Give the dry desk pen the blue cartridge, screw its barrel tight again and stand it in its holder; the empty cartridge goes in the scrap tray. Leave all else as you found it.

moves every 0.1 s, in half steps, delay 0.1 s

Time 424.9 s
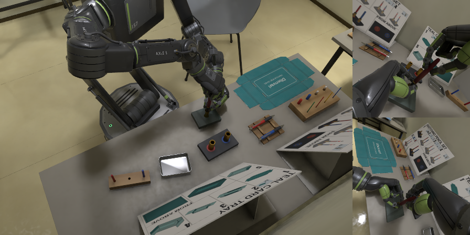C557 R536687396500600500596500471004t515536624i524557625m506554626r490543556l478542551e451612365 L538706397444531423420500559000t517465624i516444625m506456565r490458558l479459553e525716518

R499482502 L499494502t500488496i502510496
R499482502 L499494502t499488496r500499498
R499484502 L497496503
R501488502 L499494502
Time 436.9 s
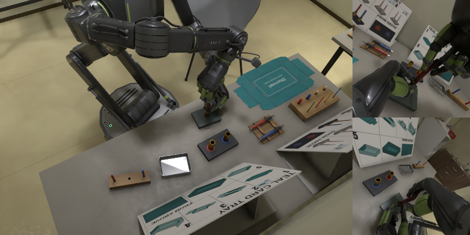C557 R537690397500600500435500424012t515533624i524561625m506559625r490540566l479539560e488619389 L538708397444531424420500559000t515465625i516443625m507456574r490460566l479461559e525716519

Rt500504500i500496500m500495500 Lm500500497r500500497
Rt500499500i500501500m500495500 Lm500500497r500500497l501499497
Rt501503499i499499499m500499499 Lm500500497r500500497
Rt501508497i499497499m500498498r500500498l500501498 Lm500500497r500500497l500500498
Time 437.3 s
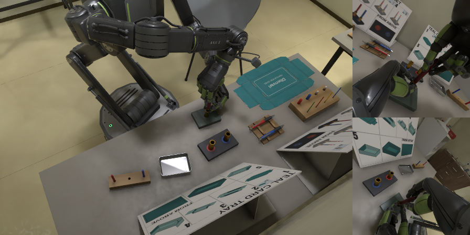C557 R537690397500600500435500424007t515534625i524558626m506554626r490540566l479539560e488619389 L538709397444531424420500559000t515464624i516443625m507456570r490460562l479461556e525716519

Rm500499498r500500497l501500497 Lm500500497r500499497l500500498
Rt501508498i500496499m500498499l501500497
Ri499495498m500497498r500500497l501500497 Lt502488496m500500497r500499498l500499498
Rr500500497
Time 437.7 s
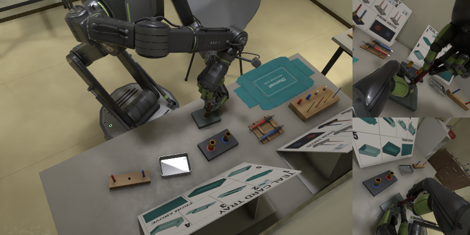C557 R537690397500600500435500424005t515536624i524559626m506554625r490540563l479539557e488619389 L538708397444531424420500559000t515464624i516443625m507456567r490459558l479460553e525716519

Rt500507498l500500498
Rt501508498r500500497l500500498 Lm500499498r499499499l500499499
Rl500500498
Ri499495499r500501497l500501498
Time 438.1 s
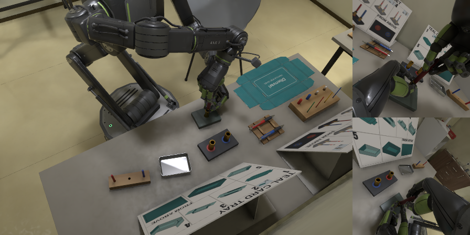C557 R537690397500600500435500424004t515536624i524558625m506554624r490540560l479539554e488619389 L538708397444531424420500559000t515463624i516443625m507455564r490458557l479459551e525716519

Lr500498499
R498498499
Ri499494498m500497499r500501498l500501499
hold
hold
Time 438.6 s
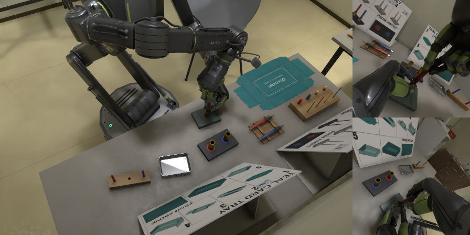C557 R537690396500600500435500424004t515537624i524559626m506554624r490541557l479541552e487619389 L538709397444531424420500559000t515463624i516443625m507455563r490457556l478459551e525716519

R498498501500488500500
R498498501500472500500m499498499r500502499l500501499e491486496
R498498501500456500500
R498498499500444500500
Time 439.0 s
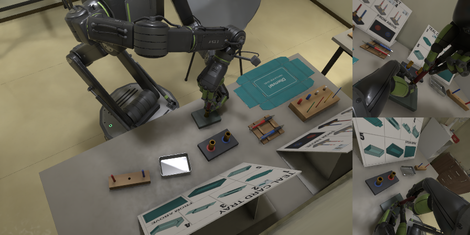C557 R537690396500600500443500418004t515537624i524558625m506554625r490542556l478541551e487617388 L538709397444531424420500559000t516463624i516443625m507455563r490457556l478459551e525716519

R498498501500440500500
R496498501500438500500
R497498503500438500500t500509497i499494498e467480478
R499498502501440498500t500510497i499493498m500497500
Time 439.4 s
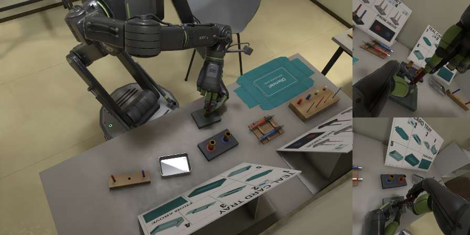C557 R537690396499600500484500401004t515537624i524558625m506554624r490543556l478542551e481614384 L538709397444531424420500559000t516463624i516443625m507455563r490457556l478459551e525716519

R498498501501440498500t501511496m500497499
R498498501500440500500
R498498501500438500500i498492497e459492472
R498498501500438500500i498491497m500497499
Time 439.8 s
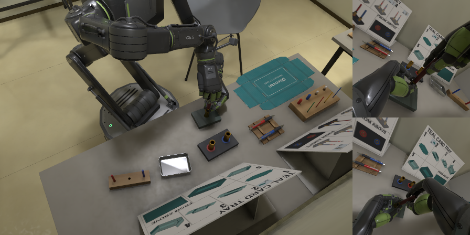C557 R537690396500600500530500405003t515538624i524559626m506553625r490543556l478542551e473612378 L538709397444531424420500559000t516463624i516443625m507455563r490457556l478459551e525716519

R498498501500440500500
R498498501500440500500
R498498501500438500500e450506468
R498498501502440499500
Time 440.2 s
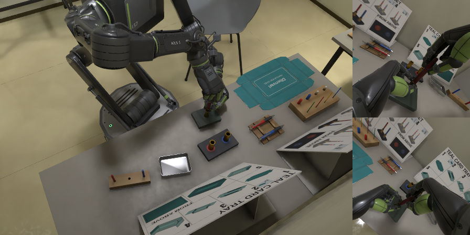C557 R537690396499600500571500429002t515538624i524558626m506552625r490543556l478542551e463612371 L538708397444531424420500559000t516463624i516443625m507455563r490457556l478459551e525716519

R498498501502438499500
R498498501499438498500e457510479
R498498501499440498500
R498498501500440500500
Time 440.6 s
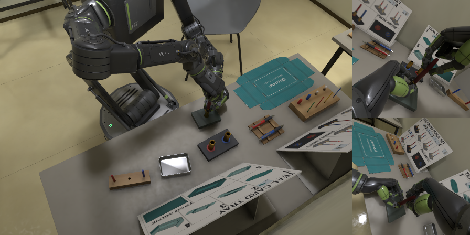C557 R536690396500600500595500469002t514538624i524558626m506552625r490543556l478542551e453614365 L538709397444531424420500559000t515464624i516443625m507455563r490457556l478459551e525716519

R498498501500440500500
R500498500500440500500
R500498500500440500500e487548481
R498498501500438500500t502511497i498490497m500498500
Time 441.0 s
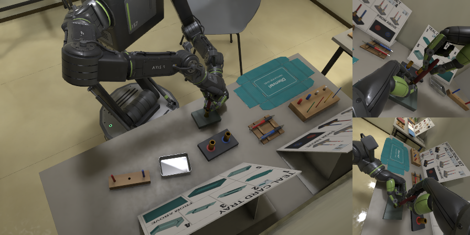C557 R536690396500600500599500514002t514538624i524558626m506552625r490543556l478542551e447616363 L538708397444531424420500559000t515464624i516443625m507455563r490457556l478459551e525716519

R496498501500436500500
R499496502500436500500
R499498502500438500500
R501498502500438500500
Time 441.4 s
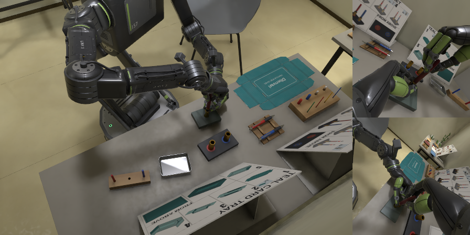C557 R536690396500600500582500558002t514537624i525557626m506552625r490543556l478542551e447629359 L538709397444531424420500559000t515464624i516444625m507455563r490457556l478459551e525716519

R501498502500438500500
R499498502500438500500e543520513
R499498502500438500500
R501498502500438500500
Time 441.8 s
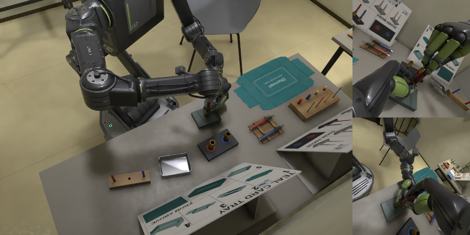C557 R536690396500600500546500589002t514537624i525557626m506552625r490543556l478542551e455636361 L538709397444531424420500559000t515464624i516444625m507455563r490457556l478459551e525716519

R501498502500438500500e554508525
R499498502498438501500
R499498502498438499500
R499502502500438500500
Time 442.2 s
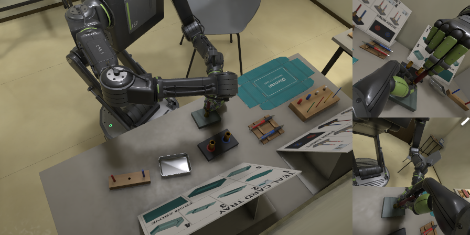C557 R537689396500600500501500600002t514537624i525557626m506552625r490543556l478542551e467638366 L538708397444531424420500560000t515464624i516444625m507455563r490457556l478459551e525715519

R501498502500438500500e557494541
R501498502498438501500
R501498502498438501500
R501498502500440500500e544494540
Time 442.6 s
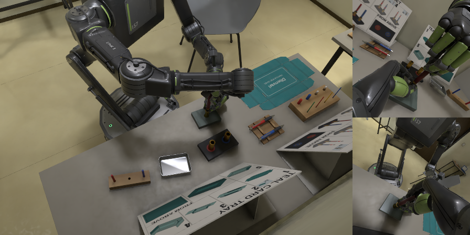C557 R537690396500600500455500589002t514537624i525557626m506552625r490543556l478542551e478639374 L538709397444531424420500559000t515464624i516444625m507455563r490457556l478459551e525716519

R498500501500452500500 Lt502486496i501509497e500496500
R496500501498464501500t503511496i497490496m500499499
R496500501498480501500
hold
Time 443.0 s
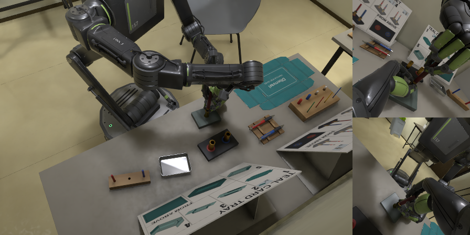C557 R537690396500600501425499566002t514537624i525557626m506552625r490544556l478542551e485638380 L538709397444531424420500559000t516464625i516443625m507455563r490457556l478459551e525716519

hold
hold
Rt503509497i498492497 Lt501489496i501508497
Rt501504499i499497499 Lt500496499i500503499
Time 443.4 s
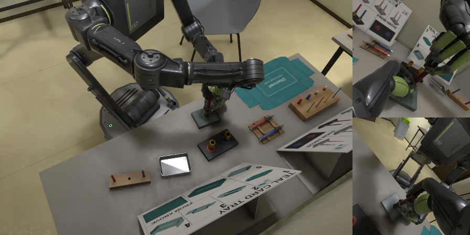C557 R537690396500600500423500564002t515537624i524557626m506552625r490544556l478542551e486638381 L538708397444531424420500559000t516464625i516443625m507455563r490457556l478459551e525716519

Rt500499500i500501500m500501500 Lt500501500i500499500
Rt500497500i500503500m500503500 Lt500503500i499497500
Rt500495500i500504500m500506500 Lt500504500i499495500
Rt500488500i500511499m500515500r500499502l500499501
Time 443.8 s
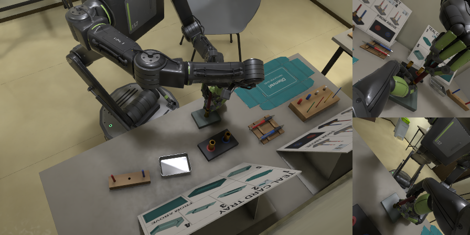C557 R537690396500600500423500564006t515535624i524559626m506553625r490544556l478542551e486638381 L538708397444531424420500559003t515466625i516442625m507455563r490457556l478459551e525716519

Rt500491500i500508499m500515500r500498506l501498505 Lt501503500i500498500m500500502r500501501l500501501
Rt500495500i500505500m500509500r500498504l500498504 Lt500501500m500499504r500500503l501502503
Rr500498506l501498506 Lm499500505r500501504l500502505
Rr500499505 Lm499501507r500502507
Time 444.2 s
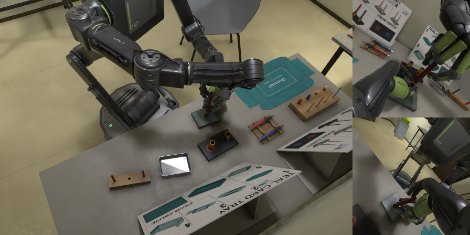C557 R537690396500600500423500564028t515525624i524568625m506568625r490542560l478540554e486638381 L538708397444531424420500559008t515469625i516438625m507455565r490457557l478460552e525716519

R498498501500502500500r500499505l501499504
R498498501500516500500r500500502 Lm500500503r500500503l501500502
R499498502500534500500r500500501l500500501e483496482 Lm500500502r500500502
R499498502499554498500 Lm500500502r500500502l501500502e502500499
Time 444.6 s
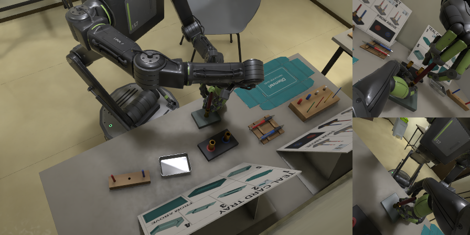C557 R537690396500600500427500568027t515526624i524568626m506568625r490540565l479539559e485638380 L538708397444531424420500559007t515469625i516438625m506456571r490459564l478461556e525716519

R498498501499572498500e451500455 Ll500500502
R496500499500582500500 Lm500500502r500501501
R498494501502584499500e433492452 Ll500500501
R498500501502582499500 Ll500500501
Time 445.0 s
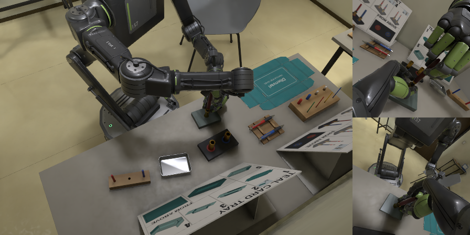C557 R537690396500600499469501595027t515526624i524568626m506568625r490540566l479539559e475638371 L538708397444531424420500559007t515469625i516438625m506456573r490459566l479461559e525716519

R498498501499582498500
R499496502499582498500e429484465
R499496502499584498500
R499496502501584498500e438468479
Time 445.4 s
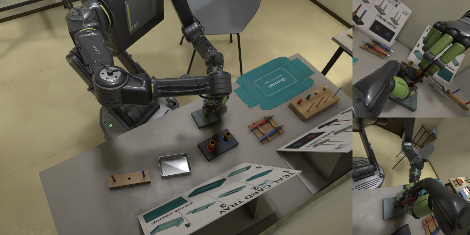C557 R537690396499600499531501595027t515526624i524568626m506568625r490540566l479539559e459636362 L538708397444531424420500559007t515469625i516438625m506456574r490460566l479461560e525716519

R499498502501582498500
R498498501500576500500
R499498502500572500500e478434510
R501496502499566498500e494418522
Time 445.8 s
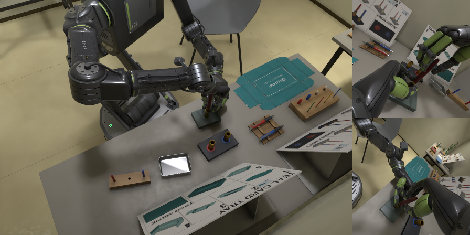C557 R536690396499600500580501560027t515526624i524568626m506568625r490540566l479539559e448627360 L538708397444531424420500560007t515469625i516438625m506456574r490460566l479461560e525716519

R501496502500560500500
R499496504500556500500e511448524
R499500502501558502500e509484510
R499498502500564500500e512514497
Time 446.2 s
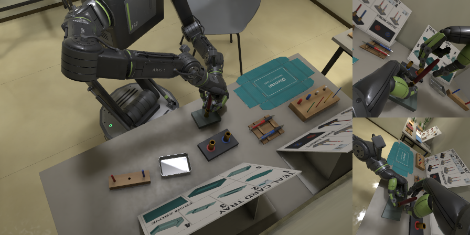C557 R536690396500600500598500517027t515526624i524568626m506568625r490540566l479539559e448612365 L538708397444531424420500559007t515469625i516438625m506456574r490460566l479461560e525716519

R501498502499570498500
R500496500499578498500
R501496502500582500500
R501496504500584500500e563484535
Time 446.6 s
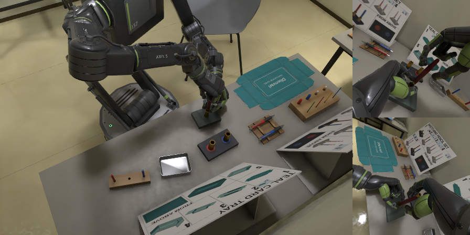C557 R536690396500600500594500466027t515526624i524568626m506568625r490540566l479539559e453614365 L538708397444531424420500560007t515469625i516438625m506456574r490460566l479461560e525716519

R501498502500584500500
R500500500498584501500e568490546
R498500501501582502500
R499498502501582502500
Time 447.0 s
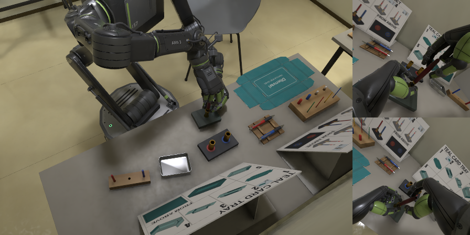C557 R537690396501600500555500417027t515526624i524568626m506568625r490540566l479539559e467611374 L538709397444531424420500559007t515469625i516438625m506456574r490460566l479461560e525716519

R499500502501582502500e560506546
R499500502501584502500
R499498502501582502500
R499500504500580500500e543520536
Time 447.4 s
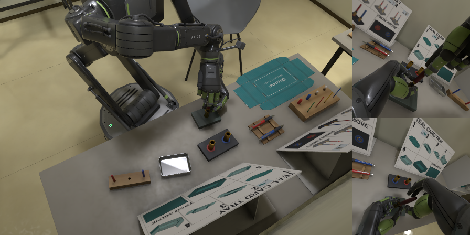C557 R537690396500600500495500400027t515526624i524568626m506568625r490540566l479539559e479613383 L538708397444531424420500559007t515469625i516438625m506456574r490460566l479461560e525716519

R499500502498578501500e539514535
R498498501498562501500
R498496501500544500500
R498500499500522500500
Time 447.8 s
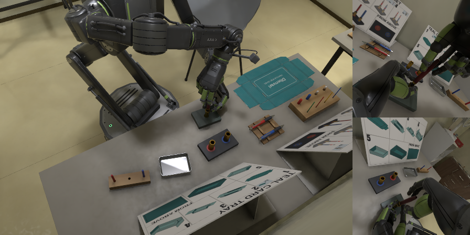C557 R537690396500600500442500418027t515526624i524568626m506568625r490540566l479539559e487616389 L538708397444531424420500559007t515469625i516438625m506456574r490460566l479461560e525716519

R498498499500506500500
R498498501
hold
Rt500505500i500494500m500496500 Lt500493499i500504500
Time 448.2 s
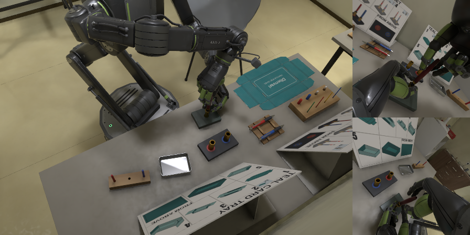C557 R537690396500600500434500425027t515526624i524568626m506568625r490540566l479539559e488618390 L538708397444531424420500559007t515469625i516438625m506456574r490460566l479461560e525716519

hold
Ri500494499m500496500 Li500504500
Rt500504500i500494499m500496500 Lt500501500i501504500
Rt500504500i500495500m500496500 Lt500497499i501504499
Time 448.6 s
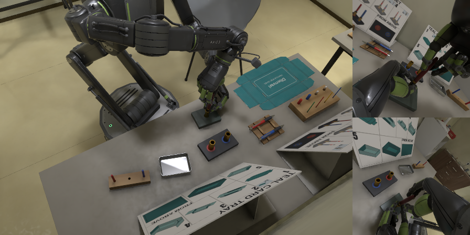C557 R537690396500600500434500425017t515530624i524562625m506564625r490540566l479539559e488618390 L538708397444531424420500559001t515464624i516441626m506456574r490460566l479461560e525716519

Rt500504500m500496500 Lt500492497i501507497m500500497r500499498l500500498
Rt500504500i500496500m500496500 Lt501486496i501510496r500500497l501500497
Rt500504500i500495500m501496500 Lm500500497r500500497
Rt500502500i500495500m501496500 Lm500500497r500500497l501499497
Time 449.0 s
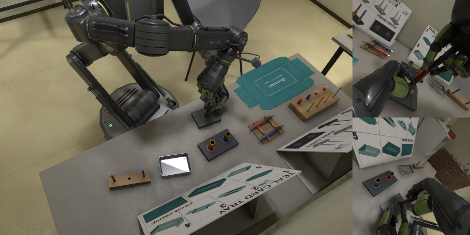C557 R537690396500600500434500425008t515535624i524557626m506559625r490540566l479539559e488618390 L538709397444531424420500560000t515464624i516443625m506456572r490460564l479461557e525716519

Rt500499500i499500500m500495500 Lt502489496m500500497r500500497
Rt500505498i499498499m500499499 Lm500500497r500500497l500500498
Rt501511496i499496498m499498498r500500498l500501498 Lm500500497r500500497l500500498
Rt501514496i499495498r500500497l501500497
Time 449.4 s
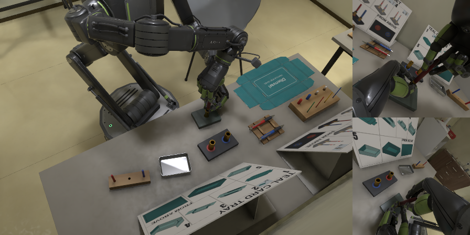C557 R537690396500600500434500425007t515534624i524556626m506557625r490540566l479539559e488618390 L538709397444531424420500559000t515464624i516443625m506456568r490460560l479460555e525716519

Rt501509497l501500497 Lm500500497r500499497l500499498
Rm500497499r500500497l501500497
Rm500496498r500500497 Lm500500497l500499498
Rl500500498
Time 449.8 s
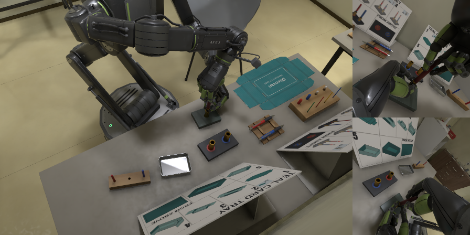C557 R537690396500600500434500425005t515536624i524555625m506557625r491540562l480539555e488618390 L538709397444531424420500559000t515464624i516443625m506456565r490459557l479459552e525716519

Rt501509498r500500497l500500498 Lm500499498r499499499l500499499
Rl500500498
Rr499501497l500501498
Ri499495498 Lr500498499
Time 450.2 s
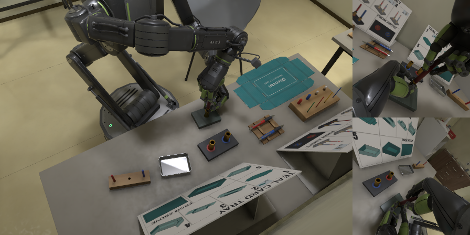C557 R537690396500600500434500425005t515536624i524555625m506557625r491540559l479539553e488618390 L538708397444531424420500559000t515464624i516443625m507455563r490458556l478458551e525716519

Rt500510497l500501499
Ri498494498m500496498r500501499l500501499
R498498501500498500500
R498498501500486500500m500495498r500501499l500501499
